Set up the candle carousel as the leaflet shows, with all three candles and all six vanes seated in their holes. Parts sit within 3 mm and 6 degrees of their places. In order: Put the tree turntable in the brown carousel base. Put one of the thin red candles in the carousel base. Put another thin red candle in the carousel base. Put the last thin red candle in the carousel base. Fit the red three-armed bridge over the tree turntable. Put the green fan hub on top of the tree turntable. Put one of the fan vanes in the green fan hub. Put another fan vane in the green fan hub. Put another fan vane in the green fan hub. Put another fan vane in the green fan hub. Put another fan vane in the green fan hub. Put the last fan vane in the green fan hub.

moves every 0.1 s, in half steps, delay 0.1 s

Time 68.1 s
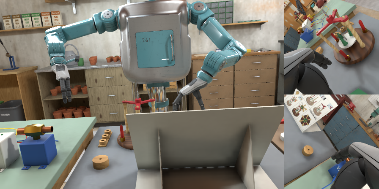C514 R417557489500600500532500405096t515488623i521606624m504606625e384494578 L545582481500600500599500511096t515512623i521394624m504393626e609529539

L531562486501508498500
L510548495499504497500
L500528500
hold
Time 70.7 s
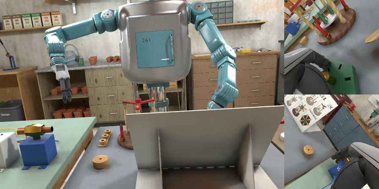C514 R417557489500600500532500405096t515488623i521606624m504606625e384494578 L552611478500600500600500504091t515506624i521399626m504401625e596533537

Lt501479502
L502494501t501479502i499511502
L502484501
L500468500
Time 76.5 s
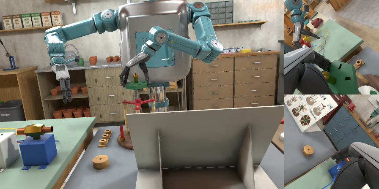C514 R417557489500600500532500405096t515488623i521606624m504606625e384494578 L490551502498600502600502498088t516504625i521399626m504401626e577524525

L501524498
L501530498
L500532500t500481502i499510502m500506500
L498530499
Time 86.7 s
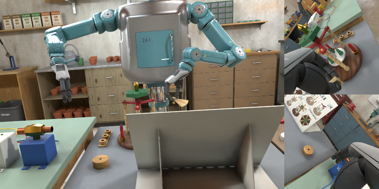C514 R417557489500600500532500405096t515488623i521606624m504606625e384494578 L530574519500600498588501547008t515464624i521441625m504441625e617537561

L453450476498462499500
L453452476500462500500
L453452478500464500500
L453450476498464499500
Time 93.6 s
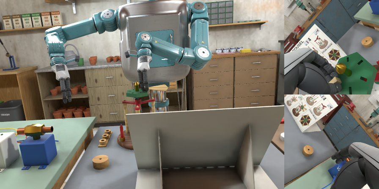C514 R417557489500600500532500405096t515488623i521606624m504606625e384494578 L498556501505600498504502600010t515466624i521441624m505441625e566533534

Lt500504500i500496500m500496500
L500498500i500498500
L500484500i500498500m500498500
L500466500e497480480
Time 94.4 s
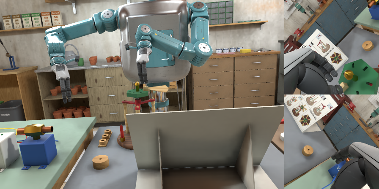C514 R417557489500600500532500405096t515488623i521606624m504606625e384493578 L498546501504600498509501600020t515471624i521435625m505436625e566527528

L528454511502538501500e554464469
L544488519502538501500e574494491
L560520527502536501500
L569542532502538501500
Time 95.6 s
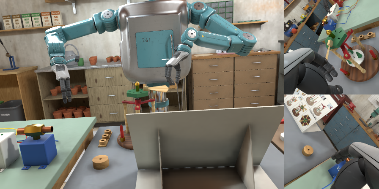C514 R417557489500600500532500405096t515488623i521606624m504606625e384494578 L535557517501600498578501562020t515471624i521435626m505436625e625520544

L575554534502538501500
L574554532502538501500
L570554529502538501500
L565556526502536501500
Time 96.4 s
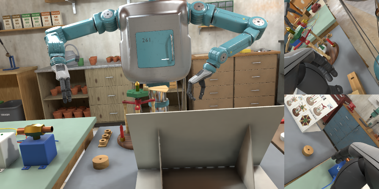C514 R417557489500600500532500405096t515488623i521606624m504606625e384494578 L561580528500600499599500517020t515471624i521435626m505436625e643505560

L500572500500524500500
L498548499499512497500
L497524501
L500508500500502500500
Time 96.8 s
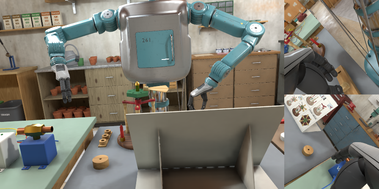C514 R417557489500600500532500405096t515488623i521606624m504606625e384494578 L562597529500600500600500495020t515471624i521435626m505436625e638511555

hold
hold
hold
L498516499
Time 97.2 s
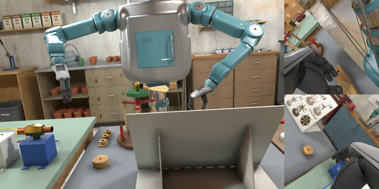C514 R417557489500600500532500405096t515488623i521606624m504606625e384494578 L562598529500600500600500494020t515471624i521435626m505436625e638512555

L498532499
L500540500
L499536502498500499500t500497500i500504500m500502500
L500524500t500495500i500506500m500504500
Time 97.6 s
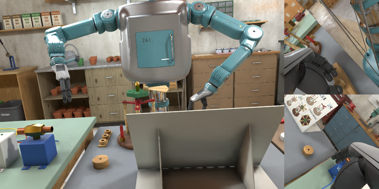C514 R417557489500600500532500405096t515488623i521606624m504606625e384494578 L562603528500600500600500494020t515471624i521435626m505436625e636515555

L500510500t500495500i500506500m500504500
L500504500t500495500i500506500m499504500
Lt500496500i500506500m499504500
Lt500501500i500501499m500505500
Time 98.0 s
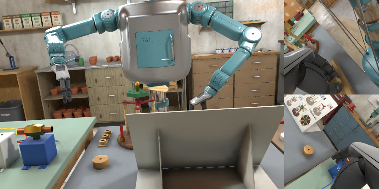C514 R417557489500600500532500405096t515488623i522606624m504606625e384494578 L562607529500600499600500494010t515466624i521441626m504440625e635516555

Lt500498499i500504499m501500500
Lt500493498i499506498m500500499
L503498499t501488496i499508497m500501498
L502490501i499509497m500503499
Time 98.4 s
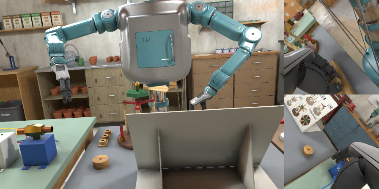C514 R417557489500600500532500405096t515488623i521606624m504606625e384494578 L562607529500600499600500494009t515466624i521442626m504441625e635516555

L502476501m500503499
L500460500
L500450500
L500454500
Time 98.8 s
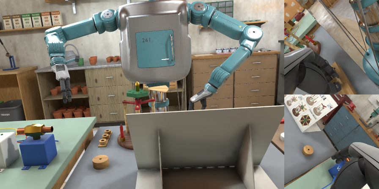C514 R417557489500600500532500405096t515488623i521606624m504606625e384494578 L562602529500600499600500495008t515465624i521443626m504441625e637514555

L500464500
L500480500
hold
hold
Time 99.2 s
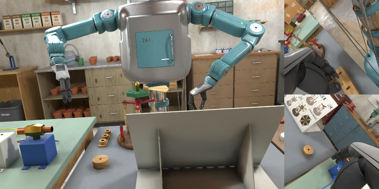C514 R417557489500600500532500405096t515488623i521606624m504606625e384494578 L562594529500600499600500494008t515465624i521443626m504441625e639510556

hold
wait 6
L500496500
L498480499500498500500
L498460499500494500500
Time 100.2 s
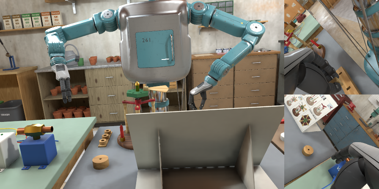C514 R417557489500600500532500405096t515488623i521606624m504606625e384494578 L562594529500600499600500495008t515465624i521443626m504441625e639510556

L498432499500490500500
L500408500502488501500
L500396500502486501500
L498394499502486501500
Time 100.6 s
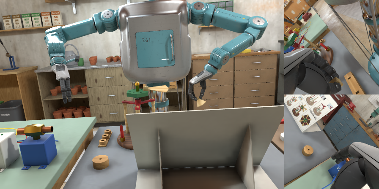C514 R417557489500600500532500405096t515488623i521606624m504606625e384494578 L562578529500600500600500502008t515465624i521443626m504441625e643504558

L488396493500486500500
L473402486500484500500
L450418473502482501500e484496458
L429436463501484503500
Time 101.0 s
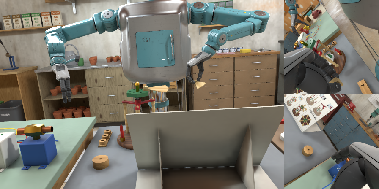C514 R417557489500600500532500405096t515488623i521606624m504606625e384494578 L558556527500600500599500514008t515465624i521443626m504441625e646496559

L412458456501484503500
L405472452499484502500
L403480451500486500500
L404484449500486500500
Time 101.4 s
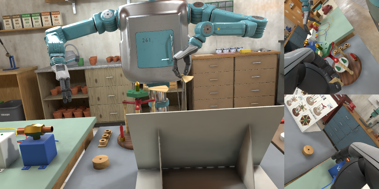C514 R417557489500600500532500405096t515488623i521606624m504606625e384494578 L540548517499600500597501525008t515465624i521443626m504441625e635502543

L403484451499486502500
L402484453499486502500
L402484453499486502500
L402484453499486502500e402500448
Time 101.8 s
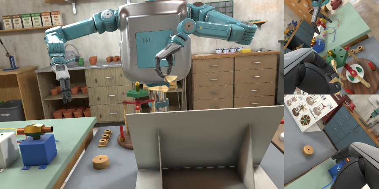C514 R417557489500600500532500405096t515488623i521606624m504606625e384494578 L519544507499600501594501535008t515465624i521443626m504441625e616507527

L402482453497486501500e402492455
L406486454497486501500
L424508463499486502500
L447532471499488502500
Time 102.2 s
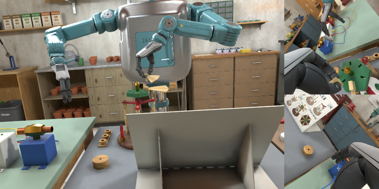C514 R417557489500600500532500405096t515488623i521606624m504606625e384494578 L499541497498600501590501544008t515465624i521443626m504441625e595507517

L472544483497492501500
L492540493t502491498m500504498
L501524498
L502510501500500500500
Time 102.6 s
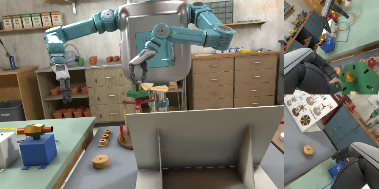C514 R417557489500600500532500405096t515488623i521606624m504606625e384494578 L493549494498600500587502548008t515465624i521443626m504442625e587510517

hold
hold
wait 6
L503504497503500499500
L506508496507502498500
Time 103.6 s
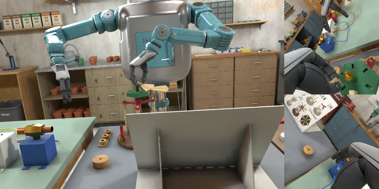C514 R417557489500600500532500405096t515488623i521606624m504606625e384494578 L493550494498600500587502548008t515465624i521443626m504442625e587511518

L503510497
L501510498
L500510500
L500510500
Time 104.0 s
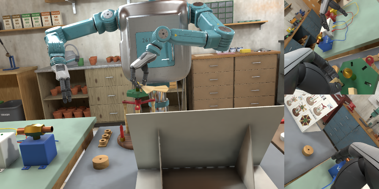C514 R417557489500600500532500405096t515488623i521606624m504606625e384494578 L494551493499600503588500548008t515465624i521443626m504442625e587511518

hold
hold
hold
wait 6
L499506502
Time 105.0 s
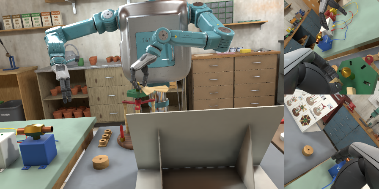C514 R417557489500600500532500405096t515488623i521606624m504606625e384494578 L494553493499600503588500548008t515465624i521443626m504442625e587512518

L497510501501498498500
L497512501
L497510501499498497500t501489497m500502499
L500508500499498497500
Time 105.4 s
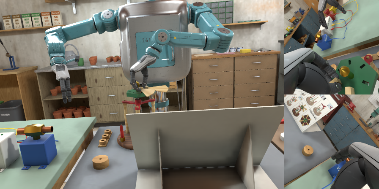C514 R417557489500600500532500405096t515488623i521606624m504606625e384494578 L494555494500600503587499548008t515465624i521443626m504442625e586513518

L500504500
hold
hold
hold
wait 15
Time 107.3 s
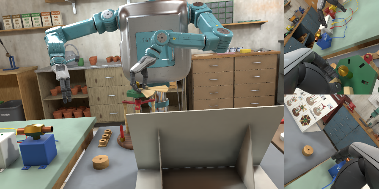C514 R417557489500600500532500405096t515488623i521606624m504606625e384494578 L494555494500600503587498549008t515465624i521443626m504441625e586513518

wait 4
Lt502490497
L500502500t501495499i500504499m500501500
Lt500501500i500499500m500499500
L500502500
Lt500501500i500498500m500498500
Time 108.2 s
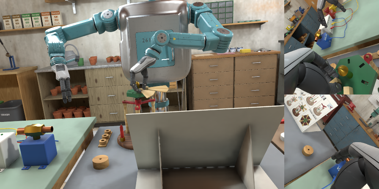C514 R417557489500600500532500405096t515488623i521606624m504606625e384494578 L494556494500600503587498549010t515466625i521442626m504441625e586513518

Lt500502500i500498500m500498500
Lt500503500i500497500m500496500
Lt500504500i500494500m500496500
L500498500i500495499
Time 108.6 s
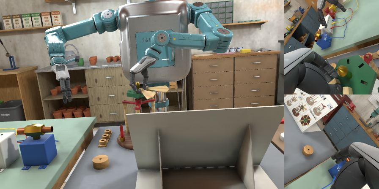C514 R417557489500600500532500405096t515488623i521606624m504606625e384494578 L494556494500600503587498549016t515469625i521439626m503437625e586513518

L500482500
L498462499
L498438499500502500500
L503424499500506500500m501500500
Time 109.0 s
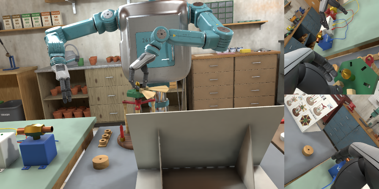C514 R417557489500600500532500405096t515488623i522606624m504606625e384494578 L494550494500600503587498549021t514471625i521435625m503435625e586511518

L522422500500512500500
L545436500500516500500e541460492
L570484501500518500500
L588532503500516500500
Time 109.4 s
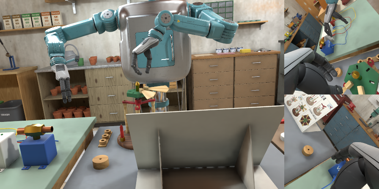C514 R417557489500600500532500405096t515488623i521606624m504606625e384494578 L500536494500600502591499541021t514471625i521435625m504435625e590504515

L597558504500514500500
L597560502500514500500
L595560503500514500500
L594562505500514500500
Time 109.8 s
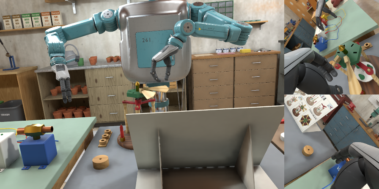C514 R417557489500600500532500405096t515488623i522606624m504606625e384494578 L520548494500600502595499531021t514471625i521435625m504435625e608507523

L594562512500514500500
L595562521500514500500
L592562533500514500500
L587560541500514500500
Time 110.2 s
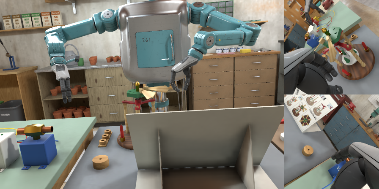C514 R417557489500600500532500405096t515488623i521606624m504606625e384494578 L540561498500600501598500521021t514471625i521435625m504435625e624509534

L580558554500514500500
L575558562501514498500
L571556567501514498500
L566554568500514500500e540478553
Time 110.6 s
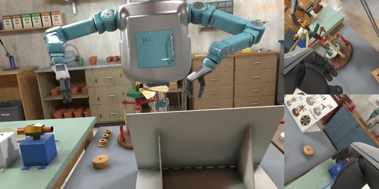C514 R417557489500600500532500405096t515488623i521606624m504606625e384494578 L557573509500600501599500511021t514471625i521435625m504435625e636508548

L567554566500514500500
L566556563500514500500
L558566556500514500500
L547572545500514500500
